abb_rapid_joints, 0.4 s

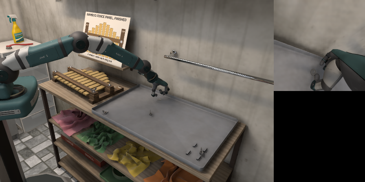R joints -6 67 55 21 0, 813 94 28, -1 0 -100, 99 11 -1, 20, tips 16 22 107, 17 72 108, 6 44 74. Torso joints 618. Base. Camera 399 -974 650, 22 86 -46, 97 -25 0
MoveAbsJ [-6.0,67.4,55.4,20.5,-0.2], vmax, fine, tool0;
g_MoveTo 20.4;
Set_thumb [16.5,22.4,106.9];
Set_index [16.8,72.0,108.1];
Set_middle [6.2,43.6,73.9];
Set_torso [618.4];
Set_base [0.0,0.0,0.0];

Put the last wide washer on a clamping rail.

MoveAbsJ [-6.0,69.2,55.2,18.1,0.0], vmax, fine, tool0;
g_MoveTo 20.7;
Set_thumb [16.5,22.7,107.3];
Set_middle [6.2,43.6,74.0];
